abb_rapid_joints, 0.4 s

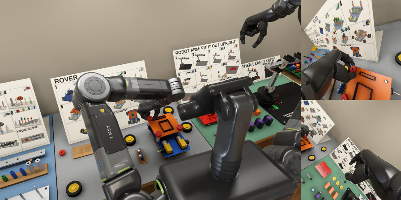R joints 141 56 -75 76 103 -105 4, 460 -351 409, 0 0 -100, 91 42 0, 17, tips 15 24 124, 15 69 126, 6 44 74, -10 40 66, -21 40 59. L joints 130 12 -110 105 91 -97 135, 475 52 104, -1 0 -100, -65 -76 0, 17, tips 15 -28 124, 24 -61 125, 6 -60 124, -10 -43 56, -22 -42 51. Torso joints 178. Base. Camera -156 249 758, 73 -23 -64, -30 -95 0
T_ROB_R: MoveAbsJ [140.9,56.0,-75.2,75.7,103.0,-105.1,4.1], vmax, fine, tool0;
T_ROB_R: g_MoveTo 17.3;
T_ROB_R: Set_thumb [15.4,24.2,124.1];
T_ROB_R: Set_index [15.4,69.4,125.7];
T_ROB_R: Set_middle [6.5,43.6,73.8];
T_ROB_R: Set_ring [-9.8,40.0,65.8];
T_ROB_R: Set_little [-20.9,39.6,59.4];
T_ROB_L: MoveAbsJ [130.4,11.7,-110.2,104.6,90.7,-97.1,134.8], vmax, fine, tool0;
T_ROB_L: g_MoveTo 17.3;
T_ROB_L: Set_thumb [15.4,-27.9,124.4];
T_ROB_L: Set_index [24.1,-60.9,125.1];
T_ROB_L: Set_middle [6.0,-59.5,124.3];
T_ROB_L: Set_ring [-10.1,-42.8,55.5];
T_ROB_L: Set_little [-21.8,-42.3,50.5];
Set_torso [178.0];
Set_base [0.0,0.0,0.0];

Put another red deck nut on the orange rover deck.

T_ROB_R: MoveAbsJ [140.6,56.2,-75.3,75.9,103.0,-104.8,4.1], vmax, fine, tool0;
T_ROB_R: g_MoveTo 17.9;
T_ROB_R: Set_thumb [15.8,23.8,124.7];
T_ROB_R: Set_index [15.3,68.4,125.4];
T_ROB_R: Set_middle [6.5,43.7,73.8];
T_ROB_R: Set_ring [-9.9,40.1,65.8];
T_ROB_R: Set_little [-21.0,39.2,60.0];
T_ROB_L: MoveAbsJ [130.2,21.0,-109.6,115.0,78.0,-83.8,111.4], vmax, fine, tool0;
T_ROB_L: g_MoveTo 2.7;
T_ROB_L: Set_thumb [15.4,-39.2,121.5];
T_ROB_L: Set_index [23.3,-56.6,123.8];
T_ROB_L: Set_middle [5.8,-54.5,122.5];
T_ROB_L: Set_ring [-10.3,-42.8,55.6];
T_ROB_L: Set_little [-21.1,-41.5,51.2];
Set_torso [179.8];
Set_base [0.1,0.1,0.0];
